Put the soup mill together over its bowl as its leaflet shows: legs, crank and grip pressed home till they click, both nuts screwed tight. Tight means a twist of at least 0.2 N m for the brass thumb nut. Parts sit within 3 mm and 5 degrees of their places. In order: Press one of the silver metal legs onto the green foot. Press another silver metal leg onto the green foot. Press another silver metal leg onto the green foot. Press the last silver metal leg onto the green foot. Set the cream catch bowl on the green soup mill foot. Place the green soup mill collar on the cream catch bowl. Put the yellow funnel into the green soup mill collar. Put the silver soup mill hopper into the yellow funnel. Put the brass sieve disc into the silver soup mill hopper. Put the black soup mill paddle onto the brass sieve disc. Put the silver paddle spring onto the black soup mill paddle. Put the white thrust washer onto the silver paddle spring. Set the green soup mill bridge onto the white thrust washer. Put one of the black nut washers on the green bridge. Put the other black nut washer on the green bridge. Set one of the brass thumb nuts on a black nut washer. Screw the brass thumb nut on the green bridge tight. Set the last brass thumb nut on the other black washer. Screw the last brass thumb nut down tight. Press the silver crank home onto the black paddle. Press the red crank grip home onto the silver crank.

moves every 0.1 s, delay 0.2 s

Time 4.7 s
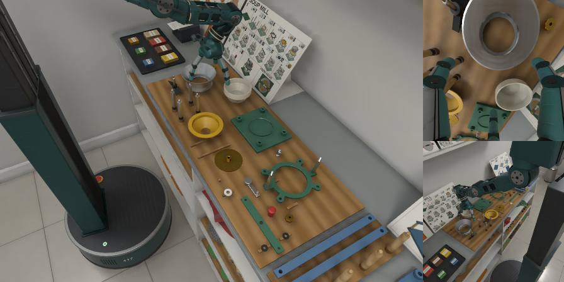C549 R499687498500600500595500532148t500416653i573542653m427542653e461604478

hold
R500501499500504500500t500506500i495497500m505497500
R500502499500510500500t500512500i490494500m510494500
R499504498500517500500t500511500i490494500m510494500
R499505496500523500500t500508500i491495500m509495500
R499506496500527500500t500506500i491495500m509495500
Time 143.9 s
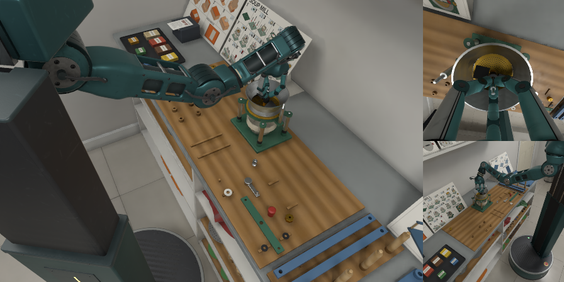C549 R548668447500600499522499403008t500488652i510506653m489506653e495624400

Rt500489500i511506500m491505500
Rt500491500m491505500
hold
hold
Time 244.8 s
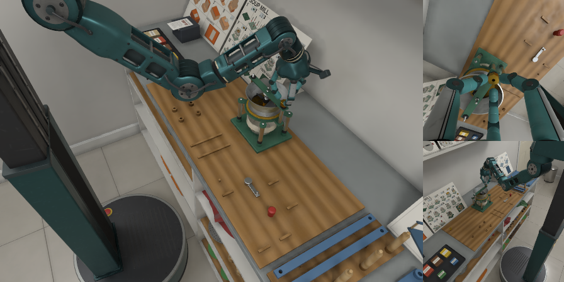C549 R558657428501600499423500436021t500481653i517510653m484509653e485627409

R501500500501445501500i499500502m501500502
R500500500500445501500t500500502i501501503m498501503
R500499500501446500500t500507496i491495495m509495495
R500500500501450500500t500501500i499499500m500500501
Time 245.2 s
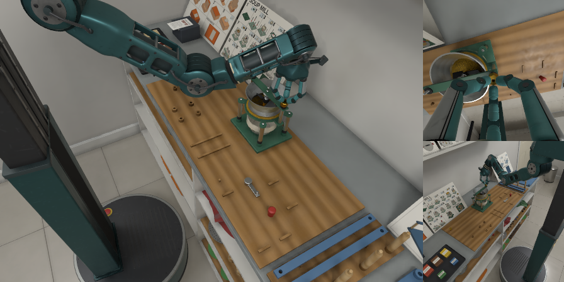C549 R558657428500600499493499400012t500486652i513507652m488507652e493617406

R500504500501468500500t500504499i495497498m505497498
R500508501500492500500t500507497i491495495m509495495
R501508500500523500500t500498501i503502502m497502501
R501505499499548500500
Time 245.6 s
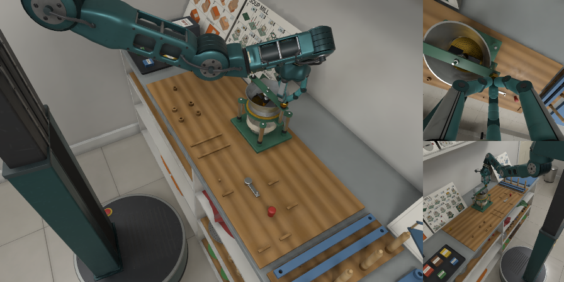C549 R558658429501600501535500406000t500492650i507504650m494504650e499607407

R500504499500560500500t500494503
R500505500500563500500t500495503i504502502m496502502
R500505501500563500500t500494503i504502502m496502502
R500505501500559500500i505503502
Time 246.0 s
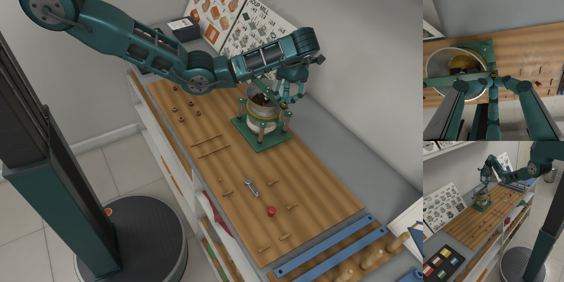C549 R558658428501600500464500407004t500490651i509505651m491505651e489622406

R500501501500538500500t500494503i505503502m496502502
R500498501500511500500t500493503m496503502
R501498500500479500500t500494503i503502502m497502502
R501499499500454499500t500501499m500500501
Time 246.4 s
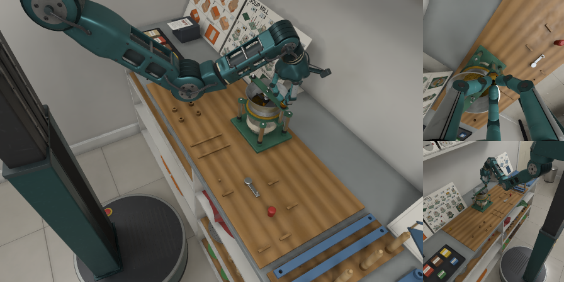C549 R558657429500600500423500436015t500483654i513508653m487507653e485627409

R501499499500441499500t500503499i499499500m501499500
R501499500501439500500t500504498i497499499m502499499
R501499501501438500500
R501500501501443500500
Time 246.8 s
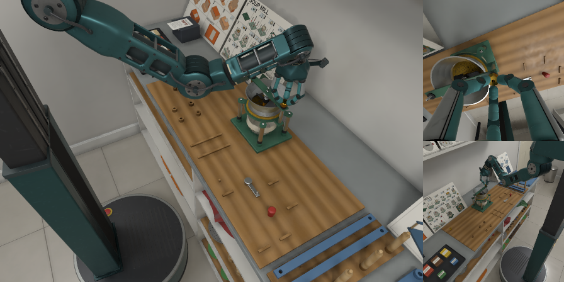C549 R558657428501600500486500401013t500486653i513508653m488507653e492619406

R500503501501464500500
R500506500500490500500
R500506500499521500500m502499499
R500506500499546500500
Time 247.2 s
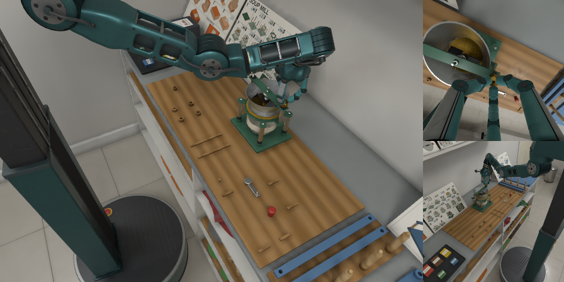C549 R558658428501600500535500406011t500487652i512507653m487507653e499607406

R500506500500559500500
R500505500501562500500
R500505500501563500500i499499499
R500505501501560500500
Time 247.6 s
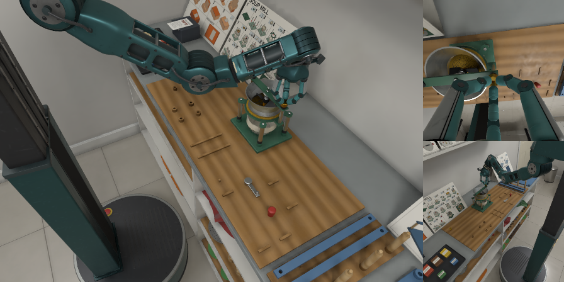C549 R558658428501600500455500411011t500487652i512507653m488507653e490622407

R500501501500541499500m502499499
R500498501500515499500
R500497501500482500500i498499500m502499500
R501497500500455500500
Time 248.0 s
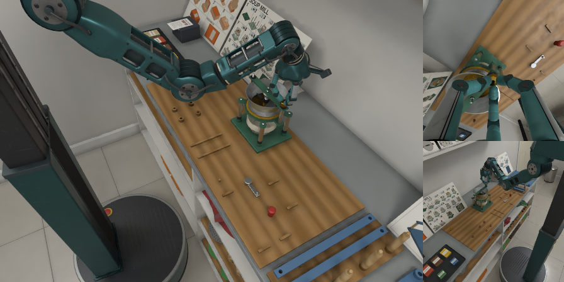C549 R558658428500600499420500440011t500487652i513507652m488507652e484628409

R501498500500442499500i497498499m501500500
R501499500501439500500i499500500m499500500
R501500500501438500500i501500500
R501500500501441500500
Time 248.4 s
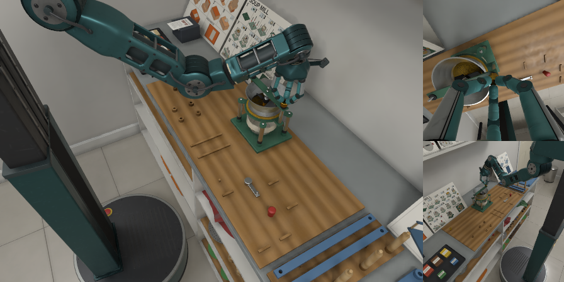C549 R558657428501600499483499401009t500487652i511506652m489506652e492619406

R500503501501461500500
R500506501501487500500
R499506500500519500500
R499506499499544501500
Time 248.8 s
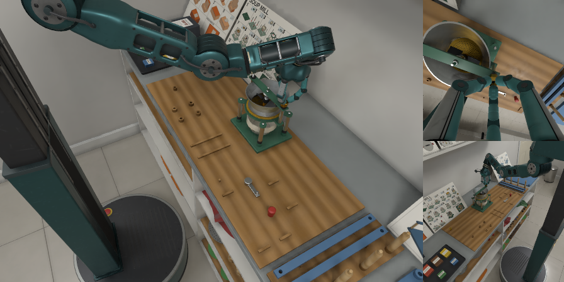C549 R558658428501600501536501407009t500487652i511506652m489506652e499607406

R499506500500558501500
R500506500500562500500m498501501
R499506501500563500500i501501501
R499506501500561500500m498501502
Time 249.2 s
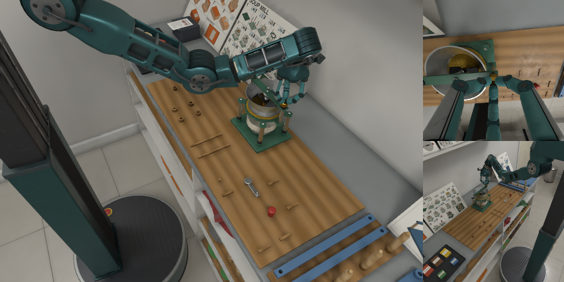C549 R558658428501600499468500405008t500487652i510506652m490506651e490621406

R499502501501543499500i502501502
R500498502m497502502
R500498501500485500500i502501502m497502502
R500499500500457500500
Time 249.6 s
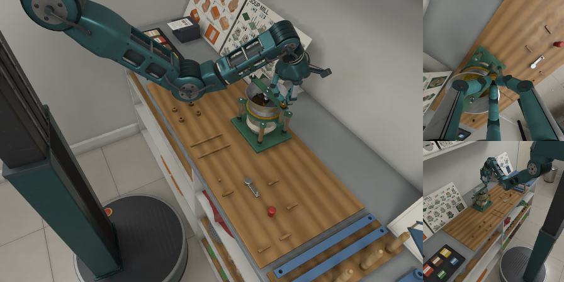C549 R558658428501600500420500440010t500487652i511507653m489506652e484628409

R501499499500443500500i500500499m501500500
R501500500501439500500i500500499m501499499
R501500500501439500500
R501500500501440500500
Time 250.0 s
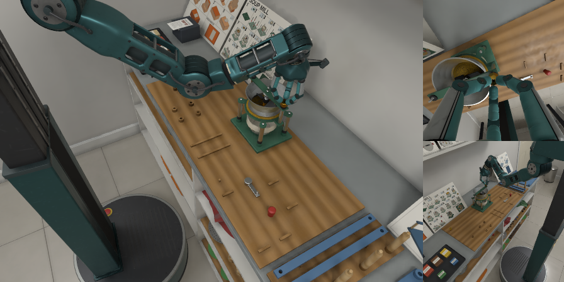C549 R558658428500600500492500400011t500487652i512507652m488507653e492619406

R501502501501459500500
R500506501
R500507500500515500500
R500506500500542500500
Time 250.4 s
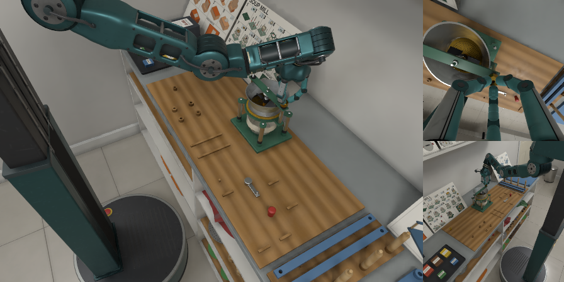C549 R558658428501600501539500408010t500487652i512507653m489507652e499607407

R500506501500557500500
R500506502500562500500
R500505502500563500500m498501502
R500505502500562499500
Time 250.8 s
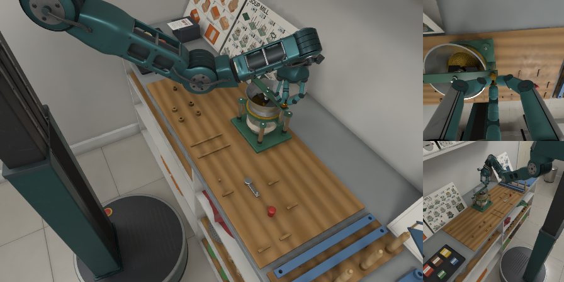C549 R558658428500600499459499409010t500487652i512507653m490506651e490621406

R501502502501545499500m497502503
R501498502
R502498501500488499500m496502503
R501499500500460499500i499499500
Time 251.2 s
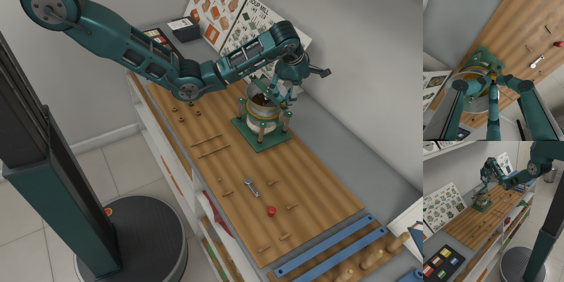C549 R558658428500600500422500438011t500487652i512507653m489507653e484627409

R500500499500444500500
R500499500500439500500m499500500
R501499500501439500500m501499499
R501499500501439500500m502499498
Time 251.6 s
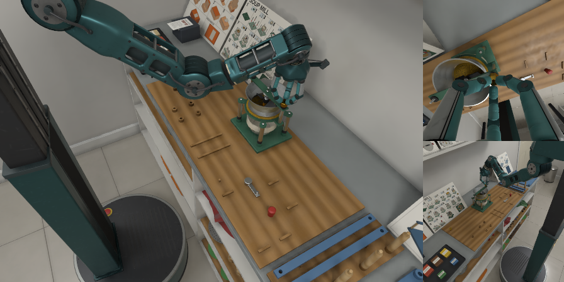C549 R558657428501600499490499400011t500487652i512507653m487508654e491620406

R501499501501457500500
R500499501501481500500
R499500500
hold
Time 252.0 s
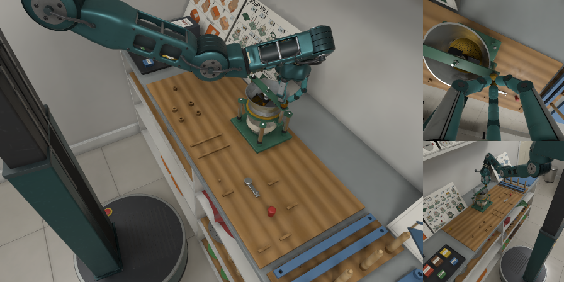C549 R558657428501600501540500408010t500487652i511507653m489506652e499607407

hold
R500504500
R500508500500502500500
R500507499500520500500
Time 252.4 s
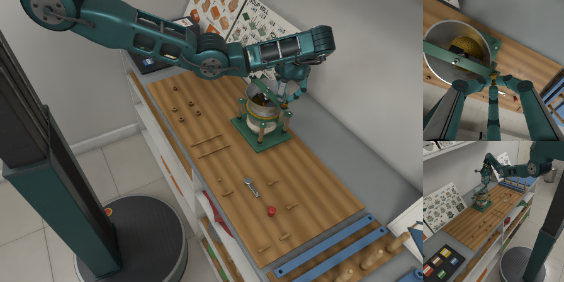C549 R558658428501600501539500408009t500487652i511506652m489506652e499607407

R500507499499543500500
R500506499500557501500
R499506500500562501500i501501501m499501501
R499506500500563500500i502501501
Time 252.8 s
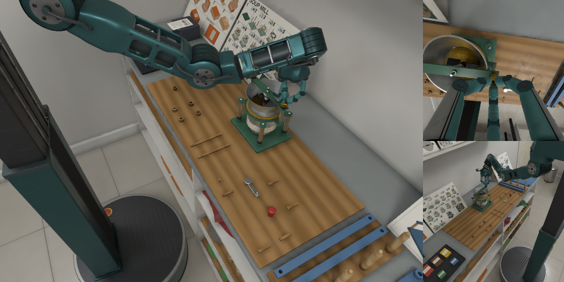C549 R558658428501600500479500402009t500487652i510506652m489506652e493618406

R499506500500562500500
R499503500501544500500
R499499500500520500500m498501502
R500498500500488500500i503501501
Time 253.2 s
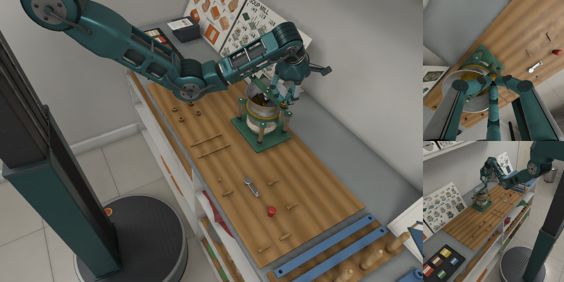C549 R558658428500600500419500441009t500487652i511506652m489506652e484627409

R500498500500459500500i502501501
R500499499500443500500i500500501
R500499500500439500500i499499500
R501499500501439500500m501500499
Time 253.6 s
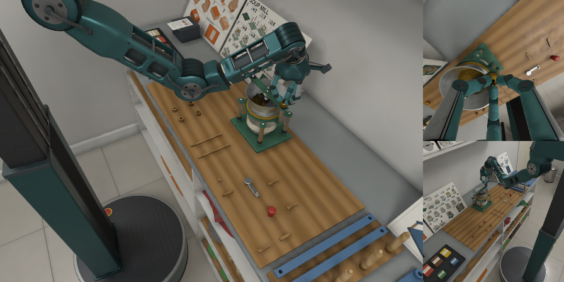C549 R558658428500600499456499410012t500487652i513507653m488507653e488623407

R501500501501439500500
R501502501501456500500
R500506501
R500507499500514500500
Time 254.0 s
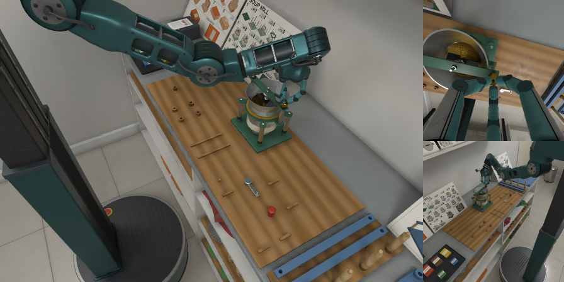C549 R558658428501600500535500406010t500487652i511507653m489507652e498608406

R499507499500542500500
R499507500500558501500
R499507500500563501500
R499506500500563501500
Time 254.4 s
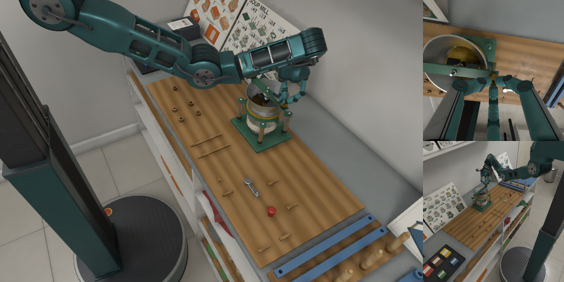C549 R558658428501600500490500400009t500487652i511506652m489506652e493618406

R499506501501562500500i502501501
R500503501501545499500m499501501
R500499501
R500498501500488500500m498501502
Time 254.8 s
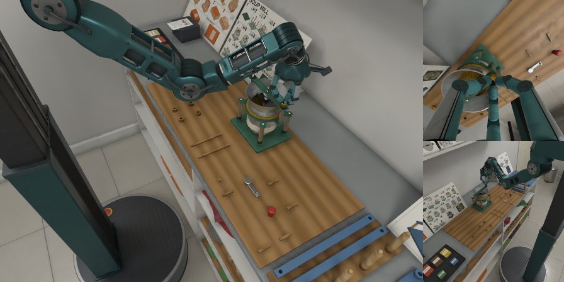C549 R558658428501600500420500440009t500487652i511506652m489506652e484627409

R500498500500460500500
R501499499500444500500m500500501
R501499500501439499500i499500500m501499499
R501499500501439500500
